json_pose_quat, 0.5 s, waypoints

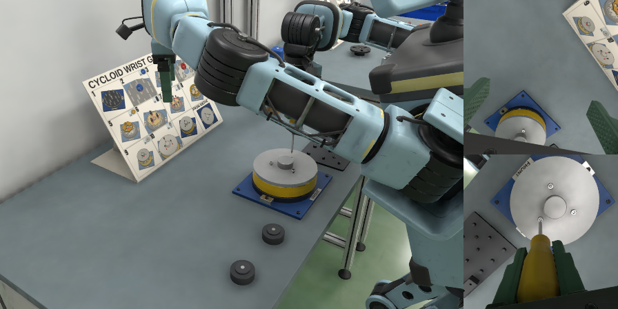R 392 -19 208, -2 1 -100, 51 86 0, 27. L 618 188 302, 0 0 -100, 60 -80 0, 110. Base. Camera 12 855 688, 46 -70 -54, -84 -54 0
{"right": {"position": [0.392, -0.019, 0.208], "rotation": [0.008, -0.265, -0.964, 0.000], "gripper": 0.027}, "left": {"position": [0.618, 0.188, 0.302], "rotation": [0.002, 0.949, 0.315, 0.000], "gripper": 0.110}, "base": [0.000, 0.000, 0.000]}

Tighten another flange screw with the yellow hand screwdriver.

{"right": {"position": [0.392, -0.019, 0.207], "rotation": [0.008, -0.081, -0.997, -0.004], "gripper": 0.000}}
